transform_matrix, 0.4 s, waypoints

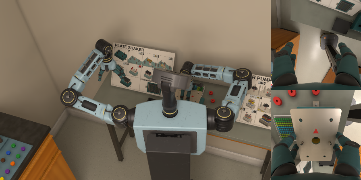R 448 -68 113, 0 0 -100, -97 25 0, 98, tips 19 -57 131, 19 57 131, -19 57 132, -19 -57 132. L 379 347 345, 0 0 -100, 0 -100 0, 112, tips 19 66 131, 19 -66 131, -19 -66 131, -19 66 131. Base. Camera -830 -96 1638, 64 17 -75, 12 -99 -12
right matrix: -0.254 -0.967 -0.003 0.448 -0.967 0.254 -0.003 -0.068 0.004 0.002 -1.000 0.113; gripper: 0.098; thumb: 0.019 -0.057 0.131; index: 0.019 0.057 0.131; middle: -0.019 0.057 0.132; ring: -0.019 -0.057 0.132
left matrix: 1.000 0.000 -0.002 0.379 0.000 -1.000 -0.001 0.347 -0.002 0.001 -1.000 0.345; gripper: 0.112; thumb: 0.019 0.066 0.131; index: 0.019 -0.066 0.131; middle: -0.019 -0.066 0.131; ring: -0.019 0.066 0.131
base: 0.000 0.000 0.000

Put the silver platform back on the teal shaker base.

right matrix: -0.263 -0.965 -0.004 0.448 -0.965 0.263 -0.004 -0.069 0.005 0.002 -1.000 0.109; gripper: 0.083; thumb: 0.019 -0.032 0.133; index: 0.019 0.019 0.132; middle: -0.019 0.021 0.133; ring: -0.019 -0.021 0.132
left matrix: 1.000 0.000 -0.002 0.379 0.000 -1.000 -0.001 0.347 -0.002 0.001 -1.000 0.344
